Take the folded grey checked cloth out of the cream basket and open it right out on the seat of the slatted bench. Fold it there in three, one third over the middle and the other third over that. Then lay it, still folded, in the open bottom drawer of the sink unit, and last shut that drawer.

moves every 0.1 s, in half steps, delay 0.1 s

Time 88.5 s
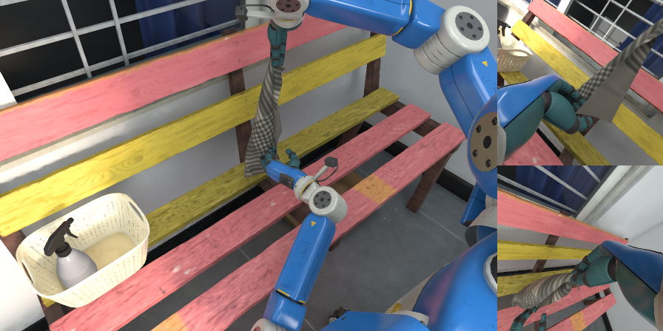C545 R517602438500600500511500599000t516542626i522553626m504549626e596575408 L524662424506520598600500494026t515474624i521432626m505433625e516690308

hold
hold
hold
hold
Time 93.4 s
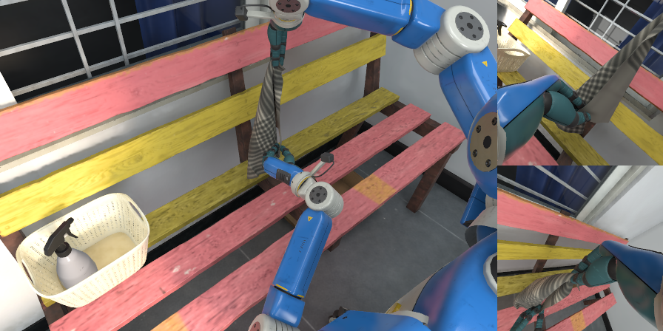C545 R517602437500600500511500599000t516542626i522553626m504549626e596575408 L522662427506521598600500494000t515465625i522450625m505451626e515689310

L501498497t500492499
Lt500493498i499504499
Lt501489496i499507497m500504497
Lt501486495i498509496m500505497
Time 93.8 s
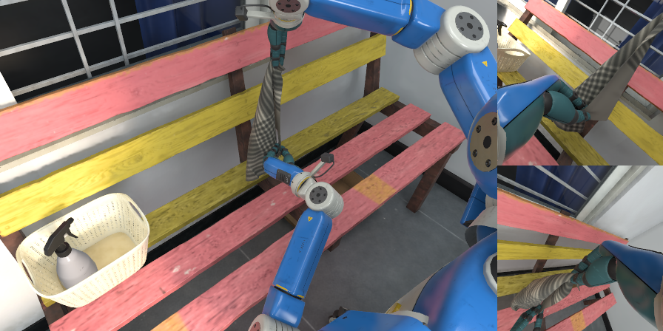C545 R517602437500600500511500599000t516542626i522553626m504549626e596575408 L522663427506521598600500494000t515464626i522451625m504452627e515689310

hold
Lm500504498
hold
hold
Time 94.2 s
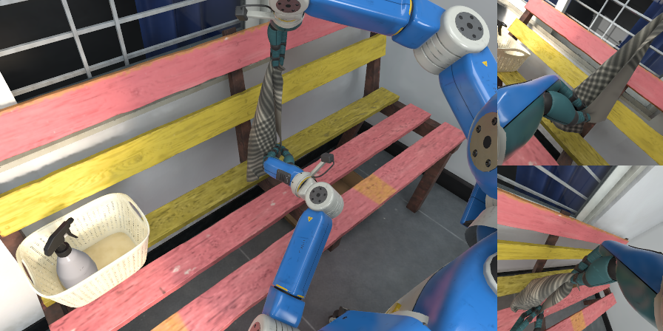C545 R517602437500600500511500599000t516542626i522553626m504549626e596575408 L522663427506521598600500494000t514464626i520452625m504453625e515689310

hold
hold
hold
hold
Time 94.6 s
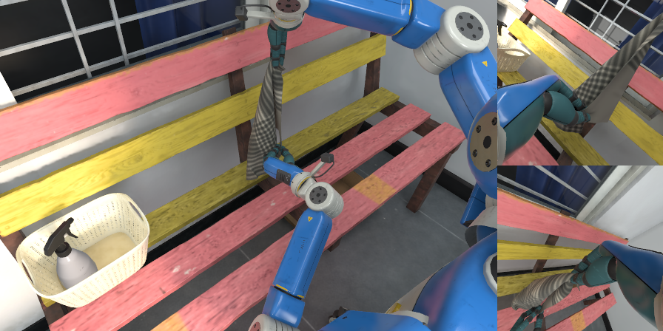C545 R517602437500600500511500599000t516542626i522553626m504549626e596575408 L522663427506521598600500494000t514464626i520452625m504453625e515689310

hold
hold
hold
hold
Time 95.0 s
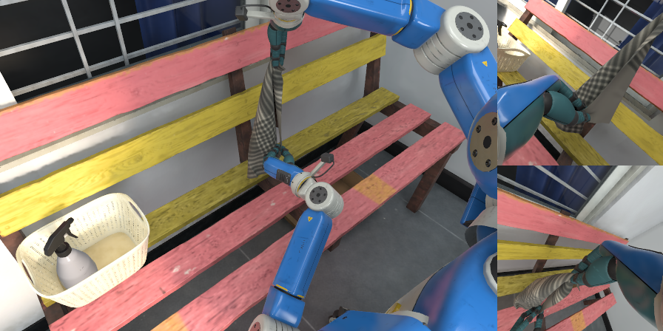C545 R517602437500600500511500599000t516542626i522553626m504549626e596575408 L522663427506521598600500494000t514464626i520452625m504453625e515689310

hold
hold
Le470484507
Le437464517
Le421448526
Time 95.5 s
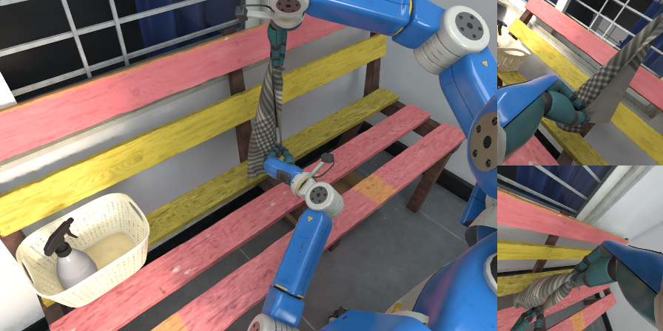C545 R517602437500600500511500599000t516542626i522553626m504549626e596575408 L522663427506521598600500494000t514464626i520452625m504453625e513688310

Le420440528
Le425432530
L502496499499502498500e434426533
Le441420533
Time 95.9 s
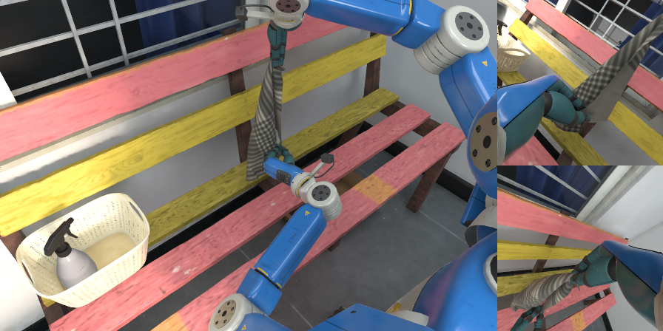C545 R517602438500600500511500599000t516542626i522553626m504549626e596575408 L522663427506521598600500494000t514464626i520452625m504453625e497676316

Le450418533
Le459416533
R504500500 L508488489494500501500e477440525
R510506502e510498502 L522474477483500502500
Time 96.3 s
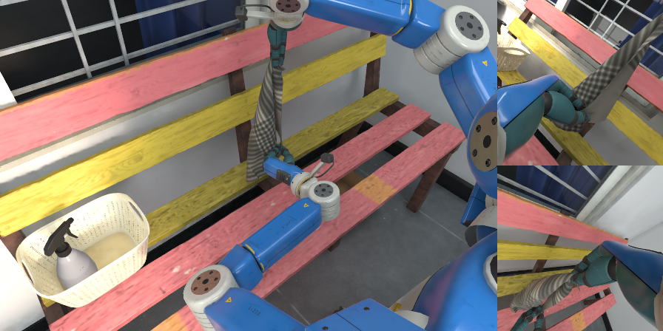C545 R517602437500600500511500599000t516542626i522553626m504549626e596575408 L522663427506520598600499493000t514464626i520452625m504453625e487659322

R515510503e514494502 L535466468477502503500
R517510502e517494502 L540462468477502503500
R517512502e516498505 L540462468476502501500
R515514503 L539464466476502501500
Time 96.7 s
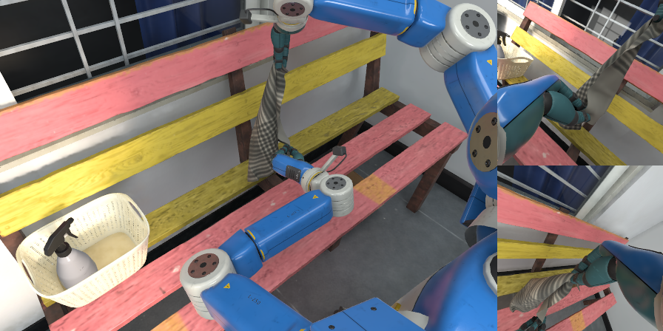C545 R519604438500600500511500599000t516542626i522553626m504549626e599574409 L528658422507534594600500493000t514464626i520452625m504453626e486653326

R515514503 L537464467477502503500
R515516503 L537464467475502504500
R517516502 L538464469476502501500
R518518504 L541464470476502501500e512426539
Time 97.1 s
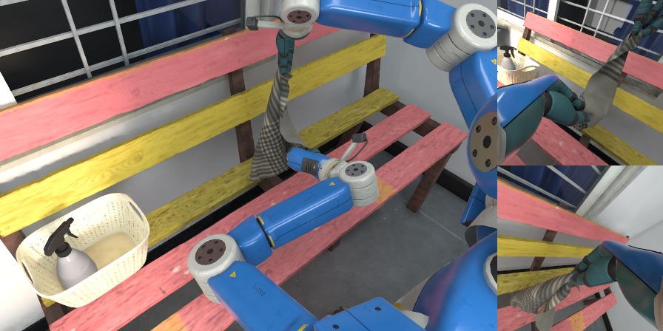C545 R522608440500600500511500599000t516542626i522553626m504549626e603575410 L536651415507550586600500491000t514465626i520452625m504453626e490649332

R517518502501500497500 L541462471477502503500e496358545
R519520501 L538460473475502504500e500334538
R519522501 L538462473474500502500e519360531
R517522502 L540462477472500503500e533386524
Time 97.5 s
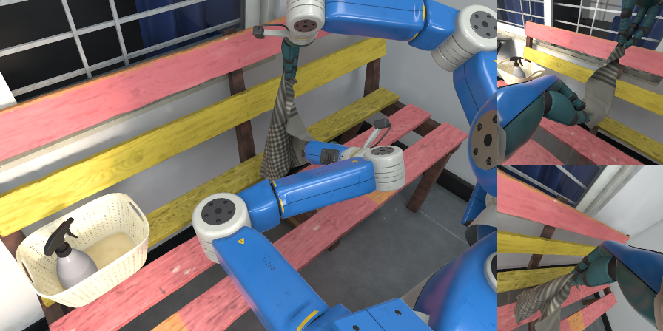C545 R526613441501600500511500599000t516542626i522553626m504549626e606576412 L545645409508564577599500490000t514465626i520452625m504453625e491626340

R518524504 L543462479472502503500e539406518
R517526502 L544460481472502503500e543414513
R519526501 L544462481472502503500e546424510
R519524501 L545460483472500503500e549430508
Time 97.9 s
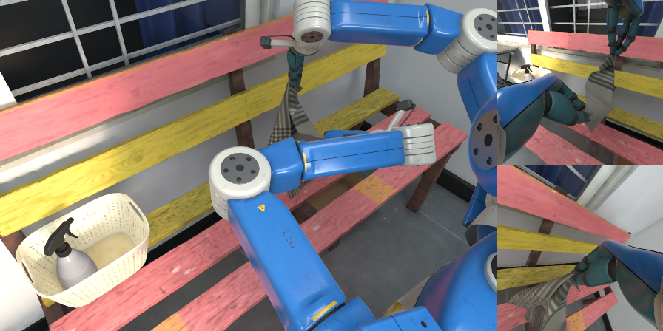C545 R530619442501600500511500599000t516542626i522553626m504549626e611578414 L553638405507577563599500490000t514465626i520452625m504453626e499605344

R520524503 L544460484472500503500e550436505
R519526501 L545462483472502503500e550440501
R513518500 L544462484474502502500e551444498
R506506499 L544462484474502502500e554446496
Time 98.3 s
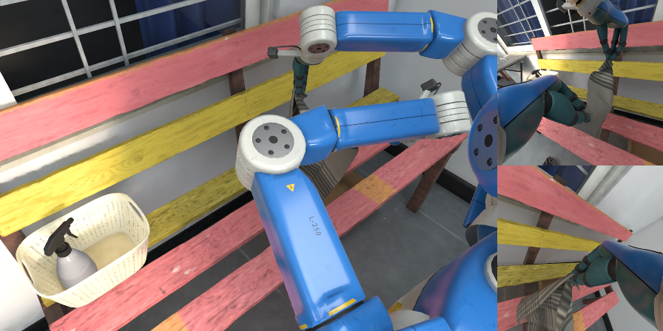C545 R534624443501600500511500599000t516542626i522553626m504549626e615581416 L563631401505588547599500489000t514465626i520453625m504453626e510590346

L531470486480500501500e541462497
L516484492e519482497
hold
hold
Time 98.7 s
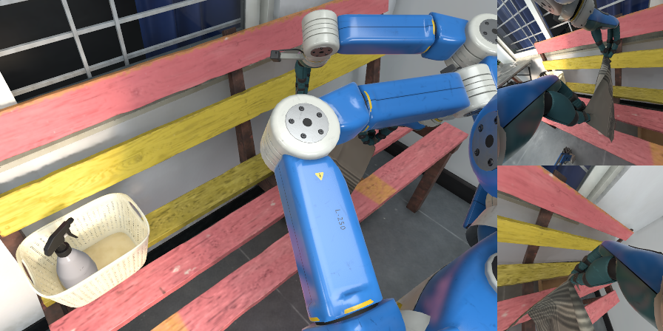C545 R535626443501600500511500599000t516542626i522553626m504549626e616581416 L570626399504594534599500489000t514465626i520452625m504453626e518582345

L498498496
hold
hold
hold
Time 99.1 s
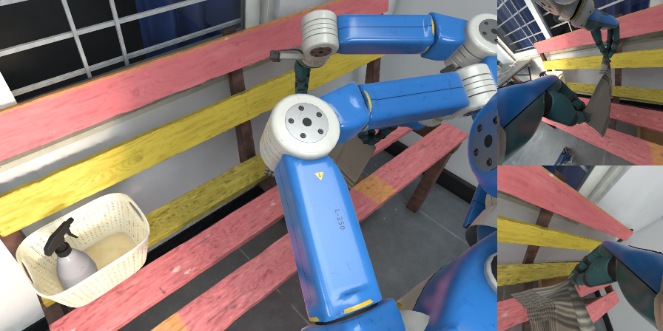C545 R535626443501600500511500599000t516542626i522553626m504549626e616581416 L569626399504594534599499489000t514465626i520452625m504453626e518582345

hold
hold
R496496497
hold
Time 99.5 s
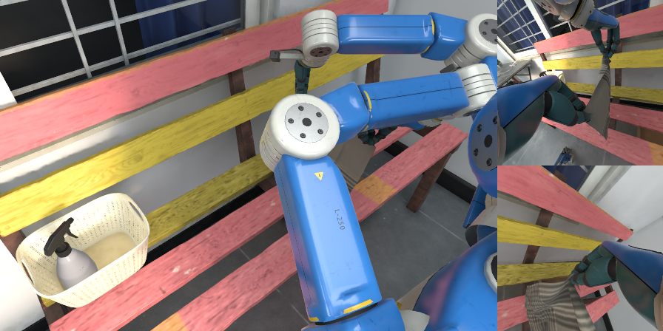C545 R535626443501600500511500599000t516542626i522553626m504549626e616581416 L569626399504594534599499489000t514465626i520452625m504453626e518582345

hold
hold
hold
hold
